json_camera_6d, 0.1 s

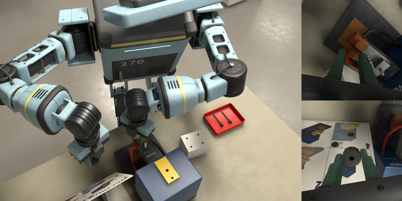R -175 177 923, -2 62 79, 67 -57 47, 33. L -47 137 1087, -2 61 79, 84 44 -32, 26. Base. Camera 1091, 2 -62 -79
{"right": {"position": [-0.175, 0.177, 0.923], "rotation": [-0.739, -0.542, 0.401, 0.673, -0.572, 0.469], "gripper": 0.033}, "left": {"position": [-0.047, 0.137, 1.087], "rotation": [0.546, -0.654, 0.523, 0.838, 0.441, -0.323], "gripper": 0.026}, "base": [0.000, 0.000, 0.000]}

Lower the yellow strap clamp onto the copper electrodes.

{"right": {"position": [-0.175, 0.177, 0.923], "rotation": [-0.739, -0.541, 0.401, 0.673, -0.571, 0.469], "gripper": 0.024}, "left": {"position": [-0.040, 0.125, 1.059], "rotation": [0.494, -0.680, 0.542, 0.869, 0.400, -0.290], "gripper": 0.030}, "base": [0.000, 0.000, 0.000]}
